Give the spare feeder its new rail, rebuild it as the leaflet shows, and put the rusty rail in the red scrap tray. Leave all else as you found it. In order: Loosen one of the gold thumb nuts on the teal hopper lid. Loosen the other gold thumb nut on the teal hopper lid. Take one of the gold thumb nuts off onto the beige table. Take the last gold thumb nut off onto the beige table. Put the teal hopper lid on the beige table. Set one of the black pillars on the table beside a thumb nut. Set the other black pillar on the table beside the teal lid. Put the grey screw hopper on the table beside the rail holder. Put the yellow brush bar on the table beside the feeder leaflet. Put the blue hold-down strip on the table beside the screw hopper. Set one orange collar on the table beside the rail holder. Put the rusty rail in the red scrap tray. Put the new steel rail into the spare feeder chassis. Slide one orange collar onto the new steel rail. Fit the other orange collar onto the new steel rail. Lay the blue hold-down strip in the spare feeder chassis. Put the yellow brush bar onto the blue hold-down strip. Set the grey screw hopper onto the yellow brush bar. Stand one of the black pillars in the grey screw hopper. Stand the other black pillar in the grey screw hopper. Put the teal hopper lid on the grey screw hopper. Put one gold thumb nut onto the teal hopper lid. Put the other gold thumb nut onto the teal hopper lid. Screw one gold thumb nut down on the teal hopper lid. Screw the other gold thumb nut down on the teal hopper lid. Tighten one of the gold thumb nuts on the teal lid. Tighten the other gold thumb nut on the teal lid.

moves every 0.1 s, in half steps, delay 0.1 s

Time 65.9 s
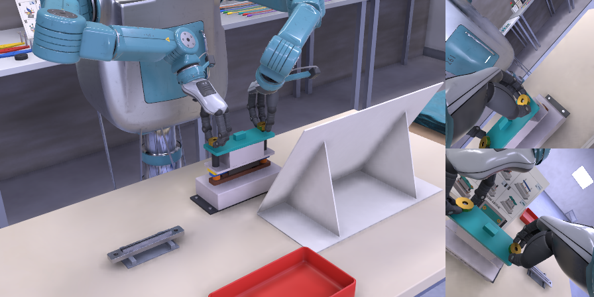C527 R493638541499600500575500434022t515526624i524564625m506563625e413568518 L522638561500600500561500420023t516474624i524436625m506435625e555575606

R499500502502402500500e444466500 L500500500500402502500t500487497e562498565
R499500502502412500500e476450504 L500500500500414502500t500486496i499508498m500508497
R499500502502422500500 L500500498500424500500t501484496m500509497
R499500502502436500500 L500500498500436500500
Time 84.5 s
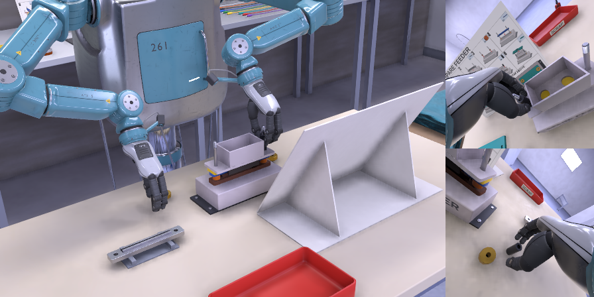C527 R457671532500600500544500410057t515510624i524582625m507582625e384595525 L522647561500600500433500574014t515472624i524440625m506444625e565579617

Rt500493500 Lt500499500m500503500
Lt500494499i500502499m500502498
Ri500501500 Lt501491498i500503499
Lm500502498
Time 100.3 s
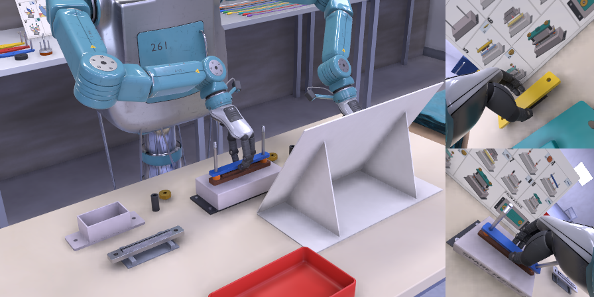C527 R507658551500600500556500417015t515530624i524560625m507560625e435596528 L585672589500600500444501583043t515482625i524425626m507424625e579584670

Rt501515495
Rt501516495i499490497m499491496
hold
R500496500
R500482500
R500466500
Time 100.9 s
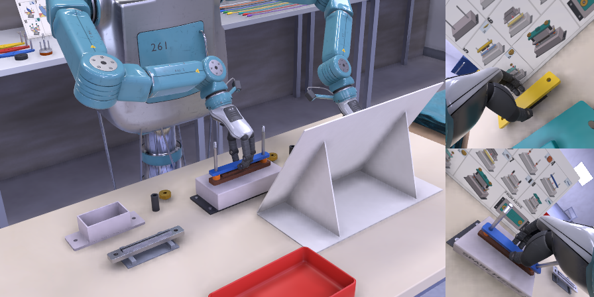C527 R507656551500600500556500417015t515530624i524559626m506560625e435596528 L585672589500600500444501583043t515482625i524425626m507424625e579584670

R500454502
R500446502 L500494500
R500442500e504466491 L498466500
R500442500e504464491 L494434500
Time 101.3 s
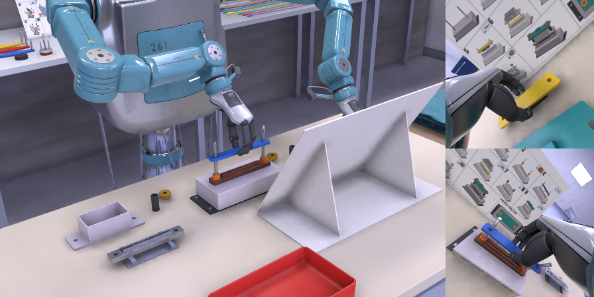C527 R507645551500600500556500417015t515530624i524559626m506560625e436590526 L585669589501600500444501583043t515482625i524425626m507424625e579582671

R500444500e502472493 L475416490500498500500
R500450500e503474495 L453418477
R500460500e503474495 L431430466500496500500
R498468500e501482496 L415444458500494500500e507486447
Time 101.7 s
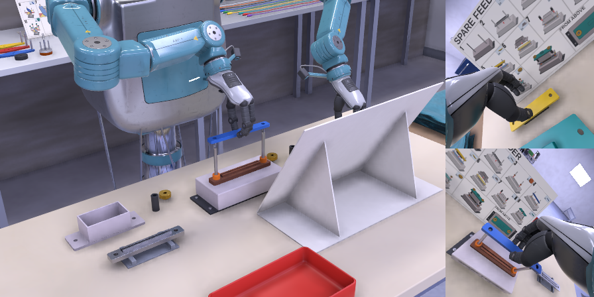C527 R507635551500600500556500417015t515530624i524559626m506560625e436584525 L575652585501600499442501581043t515482625i524424626m507424625e580577671

R487478491e485490491 L409452457502494501500e505486431
R470486481e467492486 L411452457502494501500e501488421
R448492468e441492478 L410450455500494500500e497488414
R431496458e419494473 L408452455500494500500e491486407
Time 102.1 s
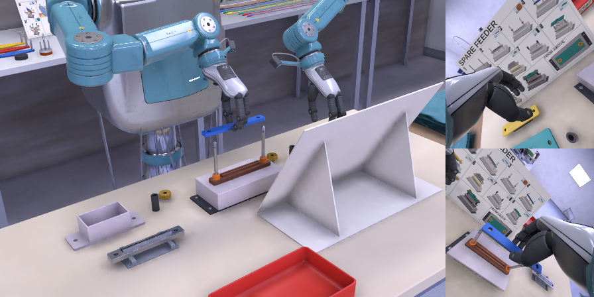C527 R501631547500600500556500417015t515530624i524559626m506560625e429582522 L556642576500600500438500579043t515482625i524424626m507424625e580574655

R419498448e400494474 L408452455500494500500e481484402
R412500446e388492481 L409456457500494500500e473484395
R412500446e384490490 L407466458500494500500
R412500446m500492497e380488500 L405482458500494500500
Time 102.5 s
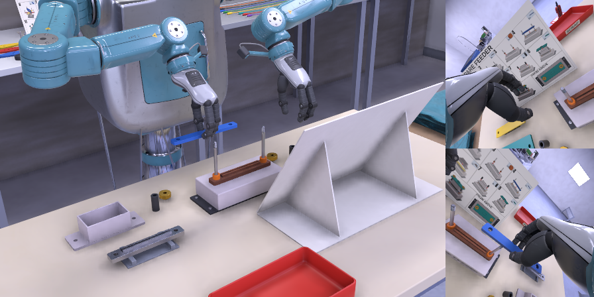C527 R483631536500600500556500417015t515530624i524559626m506560625e406581518 L536633566500600499435501576043t515482625i524424626m507424625e575571633

R410506449e379490510 L417516465
R411512450e380492522 L438552475500498500500
R413526460e386498531 L467582486500498500500
R414540468e393500540 L489600497
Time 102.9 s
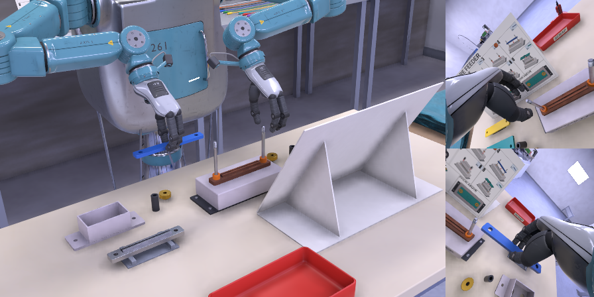C527 R464634525500600500556500417015t515530624i524559626m506560625e380579522 L522642560501600500433501574043t515482625i524424626m507424625e566578618

R415552474 L500596502
R417556476 L502576500
R415558476 L500548500
R415556476 L500524500
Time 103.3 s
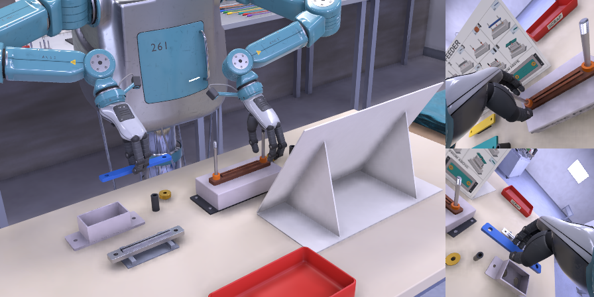C527 R446646520500600500556500417015t515530624i524559626m506560625e361580533 L522658560500600500433500574043t515482625i524424626m507424625e564588617

R418556478
R425556480
R445558485
R468556489
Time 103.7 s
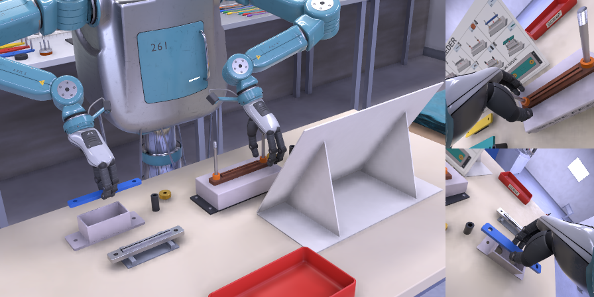C527 R431658516500600500556500417015t515530624i524559626m506560625e351578542 L522659560500600500433501574043t515482625i524424626m507424625e564588617

R486540495
R496520499
R500508500
hold
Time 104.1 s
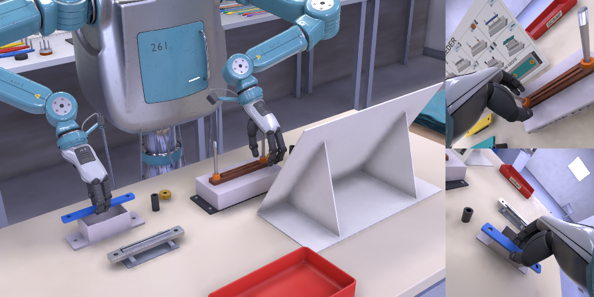C527 R429664515500600500556500417015t515530624i524559626m506560625e351579541 L522659560500600500433501574043t515482625i524424626m507424625e564588617

hold
hold
Rt501508498i499495498m500496498 Lt500494500i500506500m500505500
Rt501500500i500499500m500499500
Rt500499500i500501500m500501500 Li500506500m500505500
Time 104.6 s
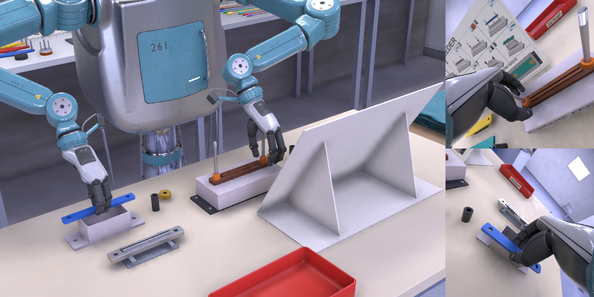C527 R429664515500600500556500417016t515528624i524559626m506560626e351579541 L522659560500600500433501574035t515478625i524429626m507428626e564588617

Rt500499500i500502500m500502500 Lt500495500i500506500m500506500
Rt500499500i500503500m500503500 Lt500496500i500506500m500505500
Rt500498500i500503500m500503500 Lt500495500i500506500m500506500
Rt500493500i500510500m500509500 Lt500495500i500506500m500506500
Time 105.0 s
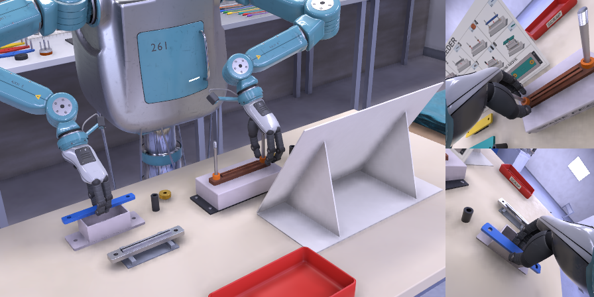C527 R429664515500600500556500417021t515527625i524562626m506563626e351579541 L522659560500600500433501574024t515473625i524435626m507434626e564588617

Rt500494500i500508500 Lt500495500i500506500m500506500
Rt500497500 Lt500495500i500506500m500506500
Rt500501500 Lt500500499i500506500m500506500
Lt500501500i500506500m500506500
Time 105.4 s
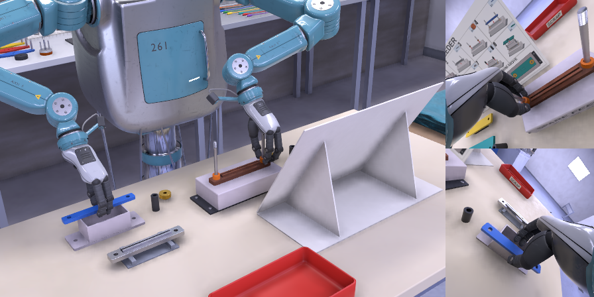C527 R429664515500600500556500417033t515522625i524570626m506571626e351579541 L522659560500600500433500574014t515470625i524442626m507441626e564588617

Ri499500500 Li499501500m500506500
Li499500499m500506499
Lt501494499i499504499m500502499
Lt501488497i499507498m499503498
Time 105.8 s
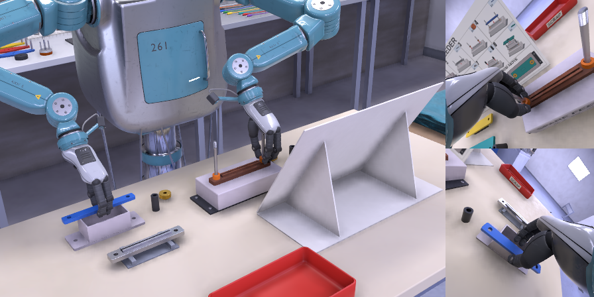C527 R429664515500600500556500417032t515523625i524570626m506571626e351579541 L522659560500600500433501574013t515472625i524444626m507445626e564588617

Lt501486496i499508498m499504497
L500492500
L500474500t501487497i498508498m500505498
R505484503 L500456500i498509497m500506498e506470499
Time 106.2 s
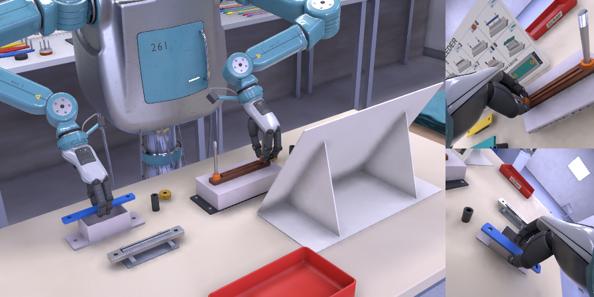C527 R429664515500600500556500417032t515523625i523570626m506571626e351579541 L522657560500600500433501574010t515470624i525445626m506445625e564587618

R516458506 L498446500e508464498
R536442513500502500500 L500440500e508464500
R564444525500504500500 L500438502t502486496m499506497e506462500
R582448531500506500500 L500440500
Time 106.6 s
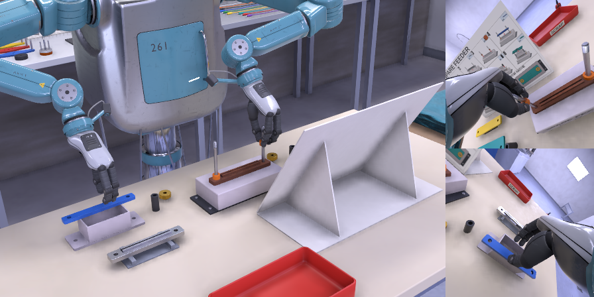C527 R437654518500600500555500417032t515523625i523570626m506571626e354579538 L522644561500600499433501574010t514470625i525446626m507445626e566579618

R589452533500506500500e577516439 L500444500
R589454535500506500500 L500450500
R589456533500506500500 L500460500
R589456533500506500500 L507472504t503485496i497509497
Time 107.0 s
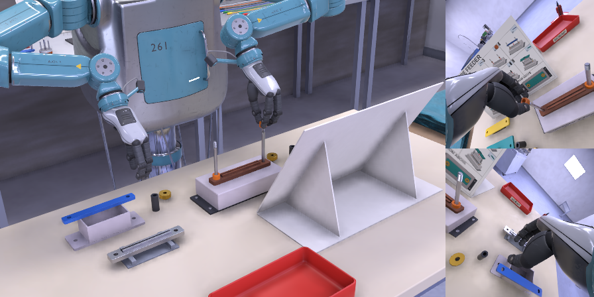C527 R456644525500600500551500414032t515523625i523570626m506571626e373583526 L522634561500600500433501574009t514470624i525445626m506446625e566573618

R589454533500506500500 L521480509m500506497
R589456535500506500500e622496467 L542490518
R589458535500506500500e624490477 L565496527i497510496
R590466537500506500500e623494489 L581504533
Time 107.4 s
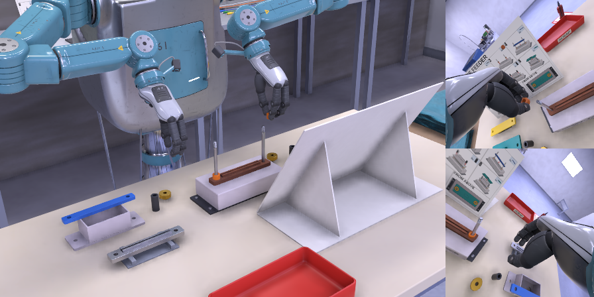C527 R475634533500600500547500412032t515523625i523570626m506571626e399583519 L531631564500600500433501574009t515470625i525445626m507446625e572571627

R593480540500504500500e622502502 L591510533
R582508537500504500500e604514511 L593512532t502483495m499507497
R559546528e570532515 L592516530
R533578516e535544516 L579522525
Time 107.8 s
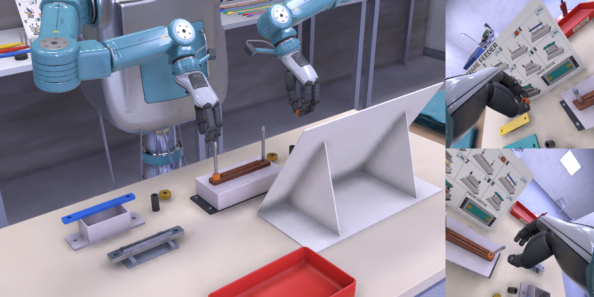C527 R491636540499600500544500410032t515523625i523570626m506571626e420586520 L551634571500600500433501574009t514470625i524445626m506446625e579571646

R512594505e510548514 L556532519i497510496
R500592500e497546513 L534530510
R498580500e495540512 L513516503
R500558500
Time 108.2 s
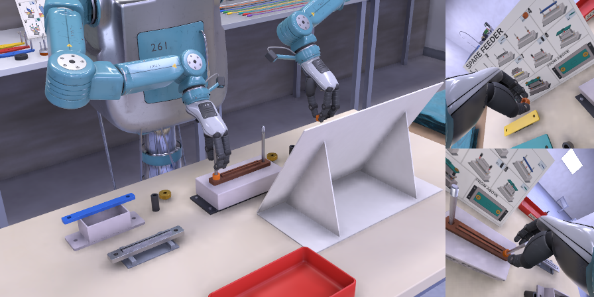C527 R493655541500600500544500410032t515523625i523570626m506571626e421595523 L559639574500600500433501574009t514470625i524445626m506446625e580573653

R500534500
R500516498
hold
hold
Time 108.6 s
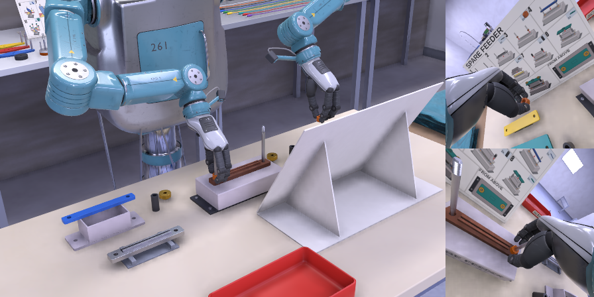C527 R493660541500600500544500410032t515523625i523570626m506571626e421598524 L559639574501600500433501574009t514470625i524445626m506446625e580573653

hold
Rt500506500i500494500m500494500
hold
Ri500494500m500494500
Rt500505500i500493500m500494500
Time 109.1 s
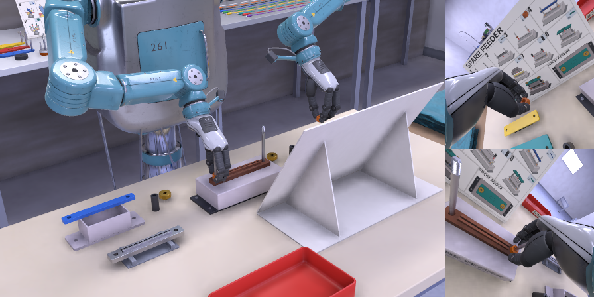C527 R493660541500600500544500410021t515528625i523565626m506565626e421598524 L559639574501600500433501574009t514470625i524445626m506446625e580573653

Rt500505500i500494500m500494500
Ri500493500m500494500
Rt500500499i500493499m500494499
R500500500i500498499m500494499
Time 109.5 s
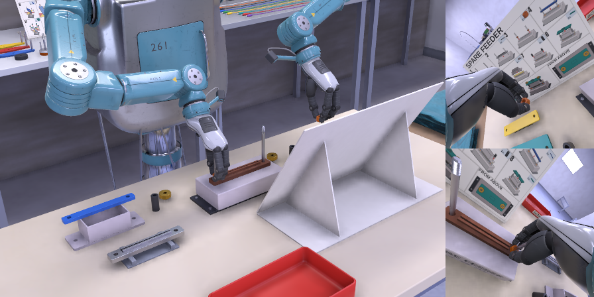C527 R493659541500600500544500410013t515531625i524558626m506558626e421598524 L559639574501600500433501574009t514470625i524445626m506446625e580573653

Rm500494499
Rt500502500i500498500m500500499
Rt500509499i499495499m500499499
Rt501513497i499492498m500497498
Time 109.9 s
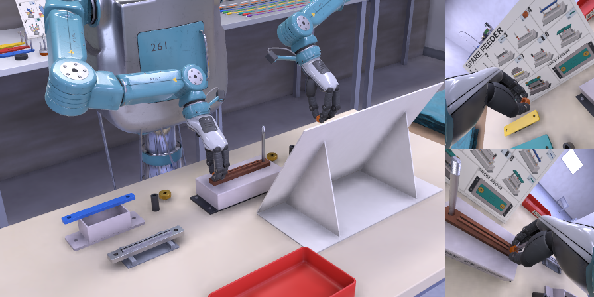C527 R493660541500600500544500410012t515530625i524557626m506556625e421598524 L559639574501600500433501574009t514470625i524445626m506446625e580573653

R500490500m500495498
R500472500t502512497i499492498m499494498
R500456500
R500446500i498492497
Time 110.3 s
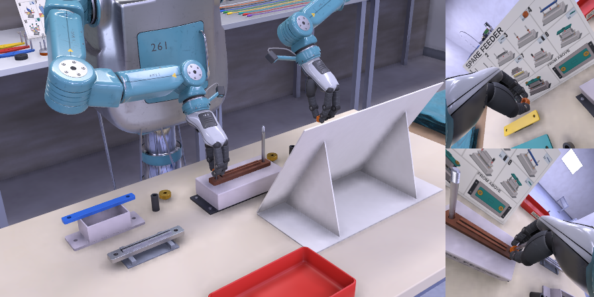C527 R493654541500600500544500410009t515532624i525556626m506556625e421596523 L559639574501600500433501574009t514470625i524445626m506446625e580573653

R500440500t501512496m500494497e506466490
R500438500
R500440500t501513496 Lt501483494m500506497
R500442500m500494497
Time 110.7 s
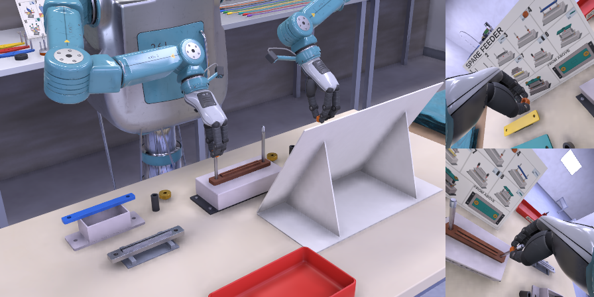C527 R493641541500600500544500410008t515532624i524554625m506556625e421589521 L559639574500600500433501574009t514470625i524445626m506446625e580573653

R500452500
R500462500t501513496
R495472495 Lt502488497i499508497m500504498
R482480486t501514496i498493497
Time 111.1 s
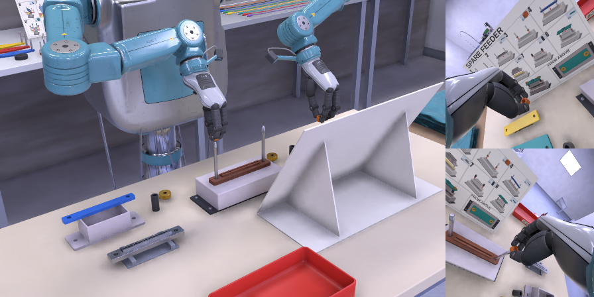C527 R493633540500600500544500410008t515532624i525555625m506555625e421585520 L559639574500600500433501574009t513469624i524445626m506446626e580573653

R464490474m500493497e456484491
R447504462e429488489
R438522452t501515496i497491497e412502494
R440544449e411512500
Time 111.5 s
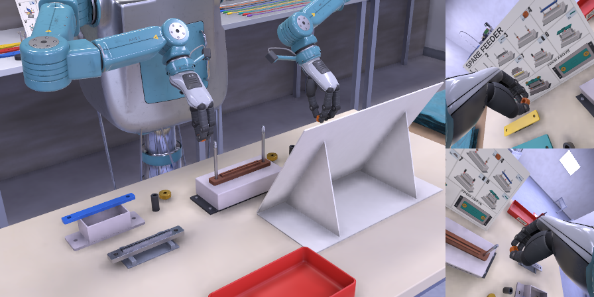C527 R482633533500600500544500410009t515532624i525556625m507555625e408583518 L559639574500600499433501574009t513470624i525446626m507445626e580573653

R445562454t502516495e419518506
R450572457i497490496e429522512
R453578460e438524516
R455582462e451524517
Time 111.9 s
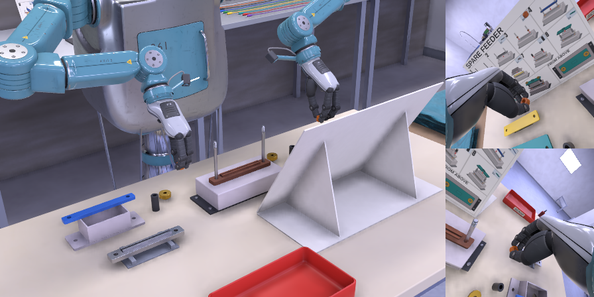C527 R471648523500600500544500410009t516532624i524556626m507555625e392588521 L559639574500600499433501574009t513470624i525446626m507445626e580573653

R463584470e463526516 Lt504487497
R477588481e483532513
R487584491e499534511
R495574497e506532509
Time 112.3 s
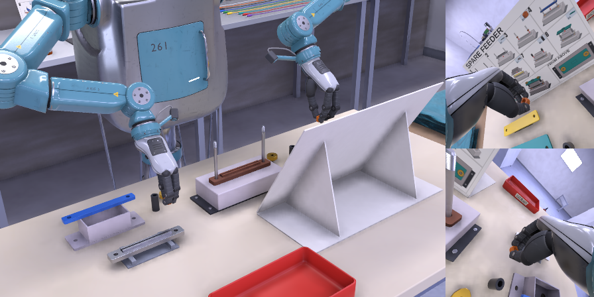C527 R466666519500600500544500410009t516532624i524556626m507555625e387594523 L559639574500600500433501574009t515470624i525445626m507445626e580574653

R500552500
R500532500
R500514500 Lt502486496i497509497m499505498
hold
